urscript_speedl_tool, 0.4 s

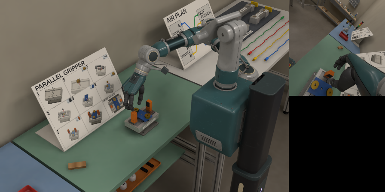R -43 1022 1349, -1 100 0, -65 -1 -76, 36, tips 15 20 124, 25 71 125, 7 71 125, -10 42 58, -22 41 53. Base. Camera 1162, 0 59 81, 100 0 0

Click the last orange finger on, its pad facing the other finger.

speedl(in_tool([0.060, -0.207, -0.058, 0.00, 0.00, 0.00]), a=5)
rq_move(69)
set_thumb([0.000, -0.027, 0.000])
set_index([-0.001, 0.032, 0.000])
set_middle([0.001, 0.033, 0.000])
set_ring([0.000, 0.000, 0.008])
set_little([-0.001, 0.000, 0.008])
set_base([0.000, 0.000, 0.000])
